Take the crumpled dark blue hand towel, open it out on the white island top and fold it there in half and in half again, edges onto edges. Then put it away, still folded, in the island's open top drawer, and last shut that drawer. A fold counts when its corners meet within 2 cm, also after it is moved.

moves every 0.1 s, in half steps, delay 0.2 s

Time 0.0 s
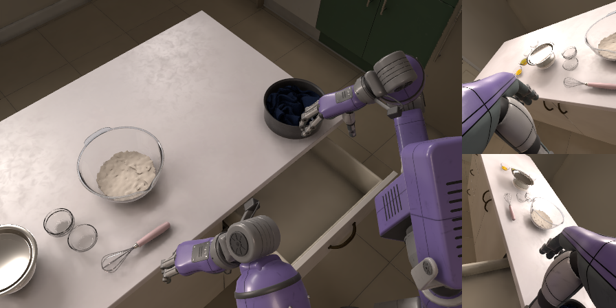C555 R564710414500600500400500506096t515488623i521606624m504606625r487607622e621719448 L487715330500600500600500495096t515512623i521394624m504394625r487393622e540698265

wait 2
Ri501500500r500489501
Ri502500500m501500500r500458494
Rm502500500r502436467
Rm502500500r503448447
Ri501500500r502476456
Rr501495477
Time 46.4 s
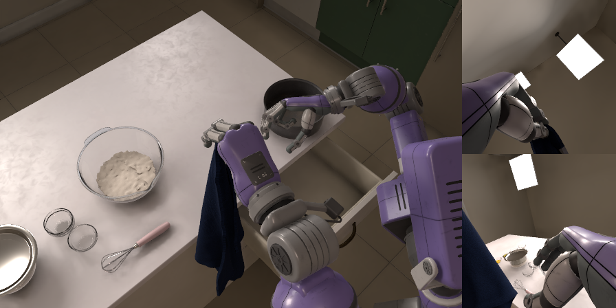C555 R530694396451562439413474543045t515517624i524577625m506577625r490540566e620722448 L501634353455557569526582449000t514462625i520450625m503451626r488453622e547683263

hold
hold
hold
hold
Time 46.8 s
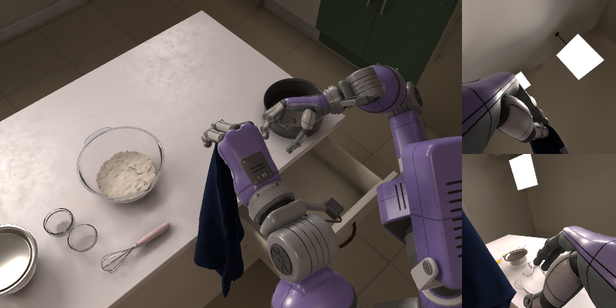C555 R530694396451562439413474543045t515517624i524577625m506577625r490540566e620722448 L501634353455557569526582449000t514462625i520450625m503451626r488453622e547683263

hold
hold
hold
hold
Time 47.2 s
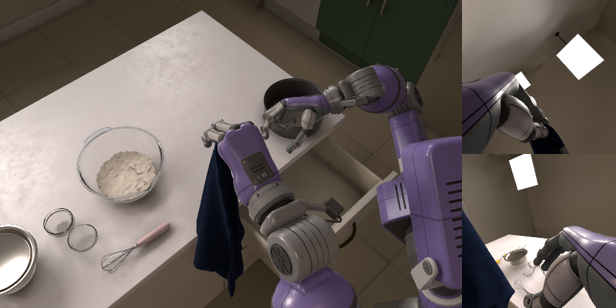C555 R530694396451562439413474543045t515517624i524577625m506577625r490540566e620722448 L501634353455557569526582449000t514462625i520450625m503451626r488453622e547683263

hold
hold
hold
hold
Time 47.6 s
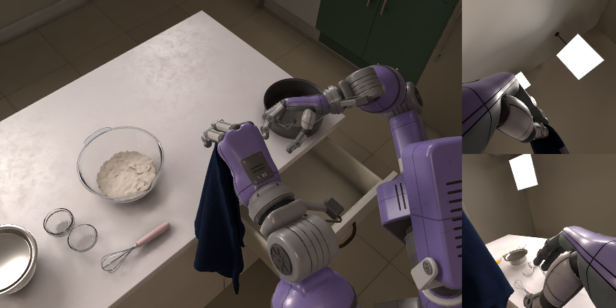C555 R530694396451562439413474543045t515517624i524577625m506577625r490540566e620722448 L501634353455557569526582449000t514462625i520450625m503451626r488453622e547683263

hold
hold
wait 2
L495502494500492500500
L491506489501484498500
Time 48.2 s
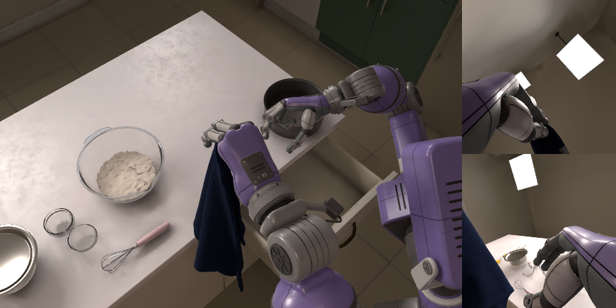C555 R530694396451562439413474543045t515517624i524577625m506577625r490540566e620722448 L501634353455557569526582449000t514462625i520450625m503451626r488453622e547683263

L490508484501480498500
L490508484501478498500
L490510484501478498500
L488510484501478498500
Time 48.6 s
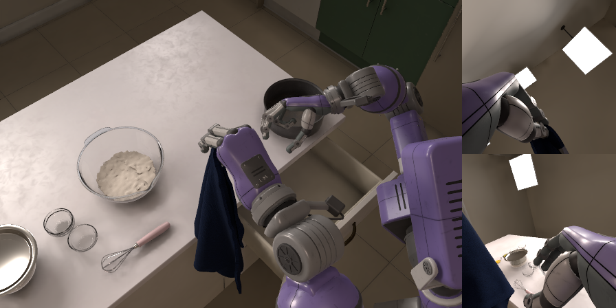C555 R530694396451562439413474543045t515517624i524577625m506577625r490540566e620722448 L499635351450557565531582451000t514462625i520450625m503451626r488453622e548682261

L486512479501472498500
L481514473499464497500
L480516471499458496500
L479518473501458496500e505492506
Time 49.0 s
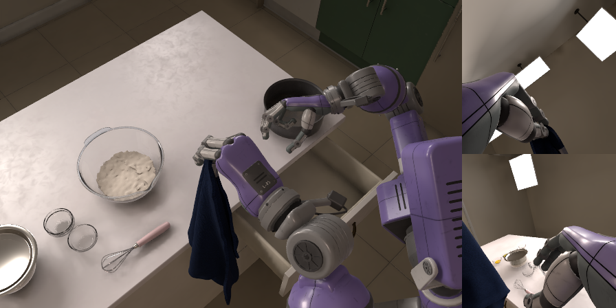C555 R530694396451562439413474543045t515517624i524577625m506577625r490540566e620722448 L496638347440558556540582458000t514462625i520450625m503451626r488453622e550680257

L479518473501458496500e496502513
R500500500 L477518472499458496500
L479518473499458496500
L483516474501458496500
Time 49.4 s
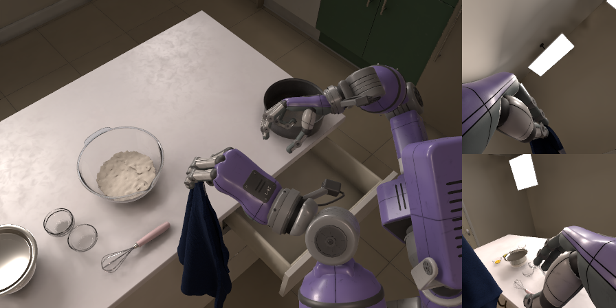C555 R530694396451562439413474543045t515517624i524577625m506577625r490540566e620722448 L491641341428559536552580472000t513462625i520450625m503451626r488453622e552679258

L483518474501458496500
L481518473499458496500
L481518473499458496500
L483518474499458496500
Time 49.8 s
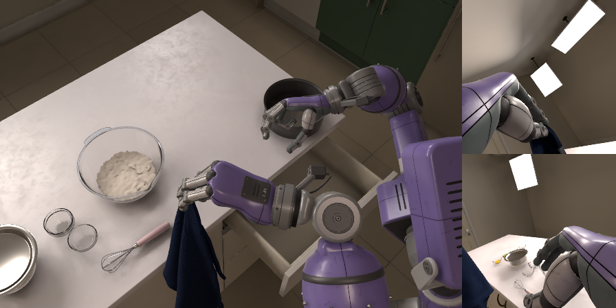C555 R530694396451562439413474543045t515517624i524577625m506577625r490540566e620722448 L487645334423562514561579490000t513461625i520451625m503450626r488453622e553676262

L486518472501458496500
L486518472501458496500
L485516474501460496500
L485516474502458494500
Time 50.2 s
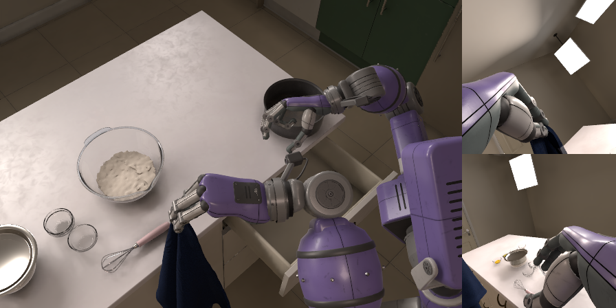C555 R530694396451562439413474543045t515517624i524577625m506577625r490540566e620722448 L483649327424564491563577509000t513461625i520451625m503450626r488453622e554673269

L485518474502458494500
L486518472501458496500
L483518474501460496500
L483518474501460496500
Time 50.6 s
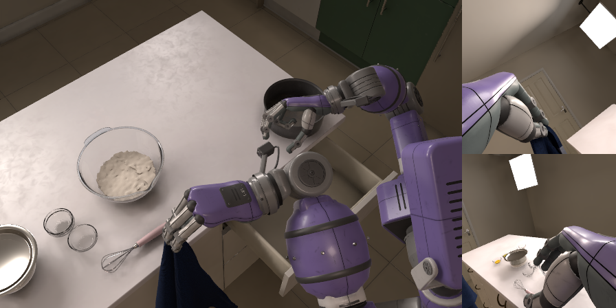C555 R530694396451562439413474543045t515517624i524577625m506577625r490540566e620722448 L480653321432567471561574529000t513461625i520451625m503450626r488453622e555672279

L486516477501466496500
L491510482501474496500
L492508485501478498500
L492508487499480497500
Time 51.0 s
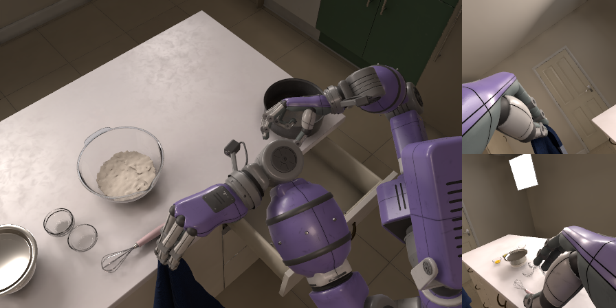C555 R530694396451562439413474543045t515517624i524577625m506577625r490540566e620722448 L478656315444569454553572545000t513460625i520451625m503450626r488453622e556674291

L492510487499480497500
L492508487501480498500
L496506492
hold
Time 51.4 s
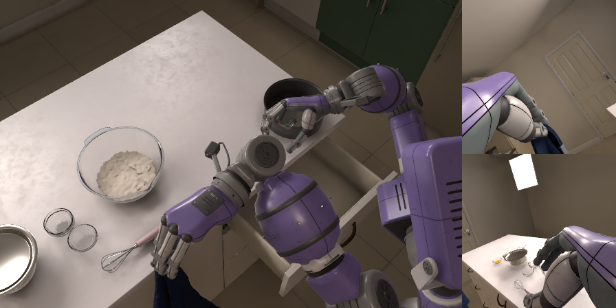C555 R530694396451562439413474543045t515517624i524577625m506577625r490540566e620722448 L476658312453571447547571553000t513460625i520451625m503450626r488453622e557678302

hold
hold
L500498500
hold
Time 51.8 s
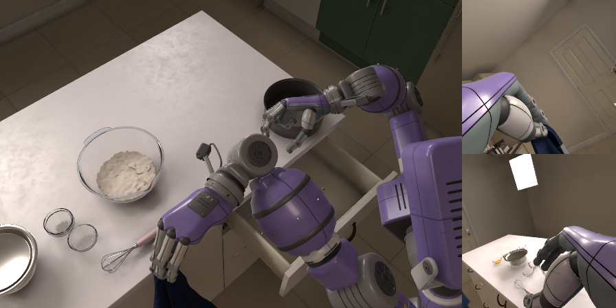C555 R530694396451562439413474543045t515517624i524577625m506577625r490540566e620722448 L476659310456571445544571555000t513460625i520451625m503450626r488453622e559681309

L501500498500498500500
hold
hold
hold
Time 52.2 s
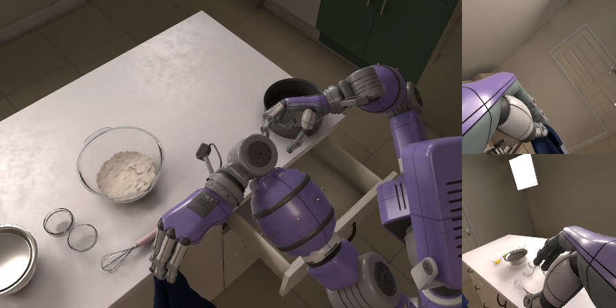C555 R530694396451562439413474543045t515517624i524577625m506577625r490540566e620722448 L476659310456571445544571555000t513460625i520451625m503450626r488453622e559681310

hold
hold
hold
hold
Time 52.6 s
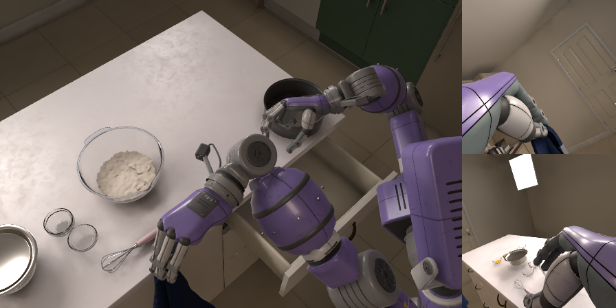C555 R530694396451562439413474543045t515517624i524577625m506577625r490540566e620722448 L476659310456571444544571556000t513460625i520451625m503450626r488453622e559681311

hold
hold
hold
hold
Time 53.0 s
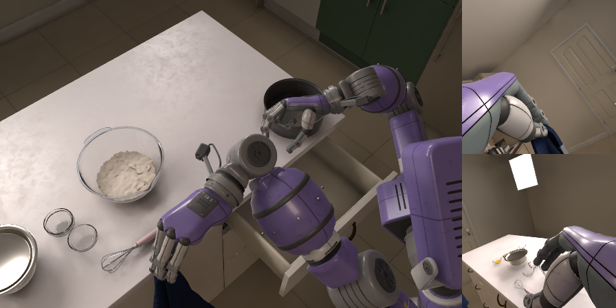C555 R530694396451562439413474543045t515517624i524577625m506577625r490540566e620722448 L476659310456571444544571556000t513460625i520451625m503450626r488453622e559681311

hold
hold
hold
R493508487490490505500t500503500i500497500m500498500
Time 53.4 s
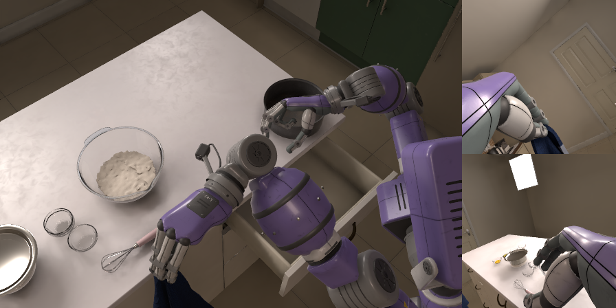C555 R530694396451562439413474543045t515517624i524577625m506577625r490540566e620722448 L476659310456571444544571556000t513460625i520451625m503450626r488453622e559681311

R489514476479478512500t500506500m500497500r500500499
R486516472472474514500t500502500i500499500m500498500r501500500
R486514472472476516500t500505500i500498500m500497500r500500499
R486510472470478516500t500499500i500500501m500500501r500500501
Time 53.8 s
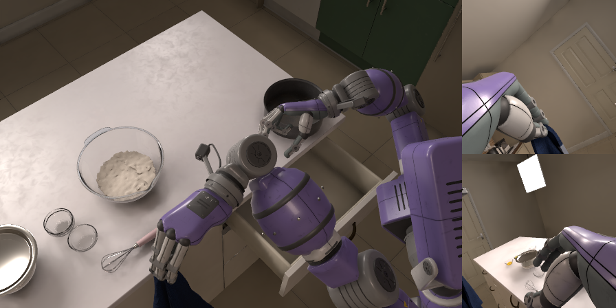C555 R529696392455553429411473537039t515520624i524574625m506575625r490540566e622725448 L476659310456571444544571556000t513460625i520451625m503450626r488453622e559682311

R487506475470480516500i500499500m500501500
R488504477467482517500m500501500e511506499
R488502477467486517500
R488500477465486516500t500499500i500501500
